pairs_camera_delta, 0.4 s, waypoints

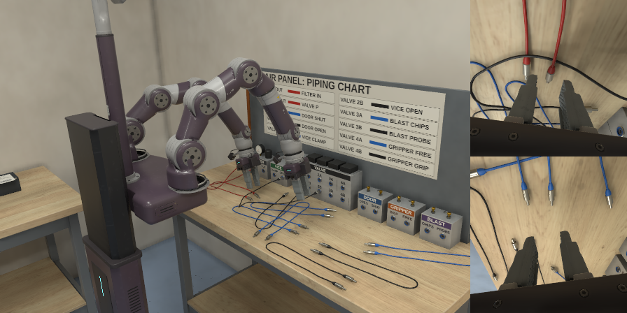R 238 133 1543, 26 95 18, 62 -30 72, 32. L 77 118 1872, 23 97 10, 78 -24 57, 32. Base. Camera 802, -6 -94 -34

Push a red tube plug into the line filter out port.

R: position x=+0 y=+0 z=+0 | L: position x=+6 y=+17 z=+3 rotation rx=+6.9 ry=-1.6 rz=+4.5 grip=-5 | base forward=+0 left=+0 turn_left=+0.0
